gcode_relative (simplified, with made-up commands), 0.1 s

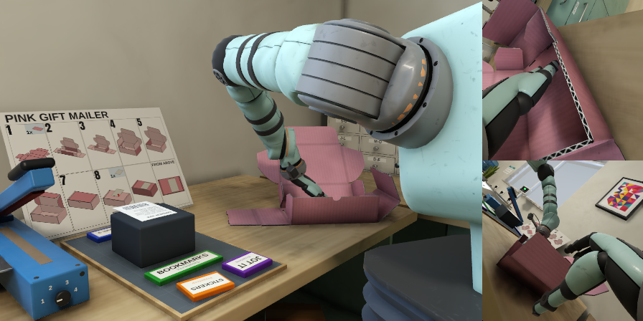R 479 -246 895, 25 67 -70, 24 65 72, 61, tips 13 -10 103, 13 89 104, 5 37 62. L 529 24 804, 1 14 -99, 0 99 14, 25, tips 47 -87 62, 23 -120 81, 4 -129 86. Base. Camera -319 511 1118, 92 -34 -17, -34 -94 1

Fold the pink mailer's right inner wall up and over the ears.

T1 M100 (index) 1.0 -0.1 -0.3
T1 M100 (middle) -1.0 0.3 9.7
T2 G91 G1 X0.0 Y0.0 Z0.0 A0.0 B0.0 C0.0 S9.8
